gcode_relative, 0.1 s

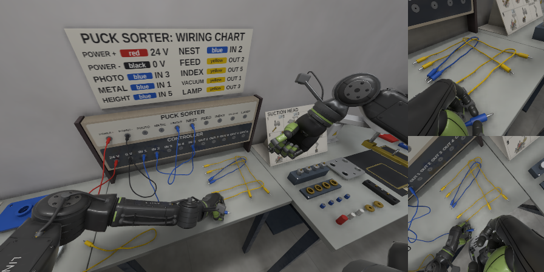R 351 -298 329, -4 87 -49, 37 -44 -82, 14, tips 17 27 106, 17 67 108, 7 43 74, -10 40 66, -21 40 59. L 366 -194 1, -25 -47 -85, -89 46 0, 2, tips 18 -34 107, 19 -56 109, 6 -45 63, -10 -43 56, -22 -42 51. Base. Head -17 36. Camera 106 -29 608, 77 -24 -59, -29 -96 0

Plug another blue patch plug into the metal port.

T1 G91 G1 X0.0 Y0.0 Z0.0 A0.0 B0.0 C0.0 S13.8
T2 G91 G1 X-0.1 Y-0.6 Z-0.3 A0.0 B0.0 C0.0 S0.8
T2 M100 (thumb) 0.0 3.0 1.0
T2 M100 (index) -0.1 -4.0 1.0
